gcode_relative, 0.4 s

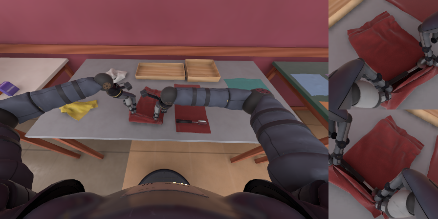R 450 47 54, -35 27 -90, 93 1 -36, 0, tips 15 39 125, 24 49 125, 6 51 125, -10 43 56, -22 42 51. L 481 176 72, -44 -13 -89, -86 33 38, 0, tips 15 -39 126, 24 -49 125, 7 -51 126, -10 -41 60, -21 -40 54. Base. Head 0 54. Camera 123 0 584, 58 0 -81, 0 -100 0

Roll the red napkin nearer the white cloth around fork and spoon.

T1 G91 G1 X18.5 Y-1.7 Z-1.4 A1.2 B6.9 C-0.7 S0.0
T2 G91 G1 X27.3 Y-4.1 Z-8.7 A1.2 B6.6 C-0.8 S0.0
